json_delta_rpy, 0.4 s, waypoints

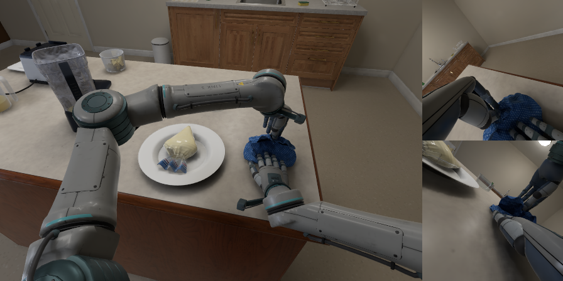R 526 158 867, 27 16 -95, 83 47 31, 27, tips 55 104 74, 27 140 92, 5 151 96, -17 142 93, -39 120 81. L 643 187 982, 0 0 -100, -100 3 0, 0, tips 15 -40 123, 21 -53 120, 4 -49 124, -12 -48 120, -28 -50 106. Camera 117 49 1420, 59 44 -68, 59 -81 0

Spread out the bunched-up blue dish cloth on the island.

{"right": {"position": {"x": -0.8, "y": 0.4, "z": -4.1}, "rotation": {"roll": -0.1, "pitch": 0.3, "yaw": 0.0}, "grip": 0.28, "thumb": {"thumb_x": 0.5, "thumb_y": 0.5, "thumb_z": 0.5}, "index": {"index_x": 0.0, "index_y": 0.0, "index_z": -1.0}, "middle": {"middle_x": -0.1, "middle_y": -3.1, "middle_z": 3.1}, "ring": {"ring_x": 0.1, "ring_y": -0.6, "ring_z": 1.2}}, "left": {"position": {"x": 3.6, "y": 1.6, "z": 1.0}, "rotation": {"roll": 0.1, "pitch": 0.7, "yaw": 0.0}, "thumb": {"thumb_x": 1.0, "thumb_y": -14.3, "thumb_z": -5.8}, "index": {"index_x": -0.5, "index_y": 6.3, "index_z": -2.1}, "middle": {"middle_x": 0.7, "middle_y": 5.4, "middle_z": -2.8}, "ring": {"ring_x": 0.0, "ring_y": -0.7, "ring_z": 0.0}, "little": {"little_x": 0.0, "little_y": 0.1, "little_z": 0.1}}}
